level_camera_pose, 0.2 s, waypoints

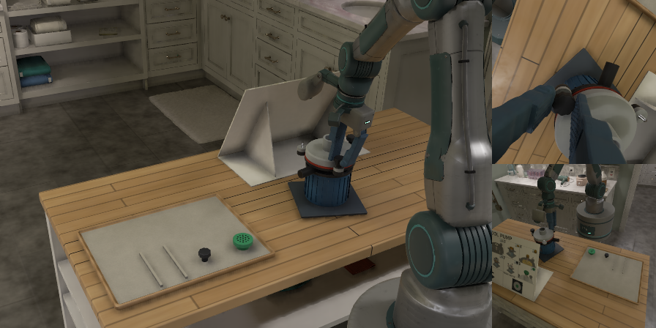R 229 641 1220, -9 99 10, -64 -14 76, 25. Camera 805, 1 48 88, 100 -2 0
R557660555491599510436486576025

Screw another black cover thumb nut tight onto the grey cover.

R559660555498599513483487598011
